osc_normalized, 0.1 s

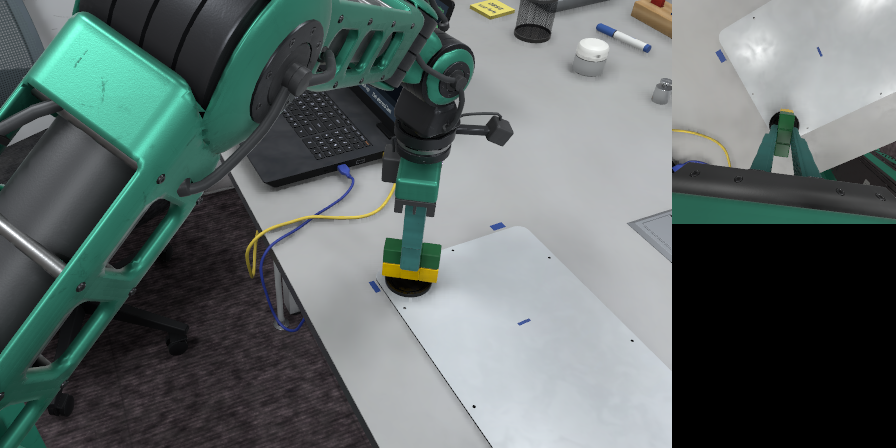R 450 617 56, 0 0 -100, 20 -98 0, 24. Camera 600 -19 667, -28 70 -66, 93 38 0

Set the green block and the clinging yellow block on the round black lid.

[-0.001, 0.000, -0.012, 0.000, 0.000, 0.000, 0.77]
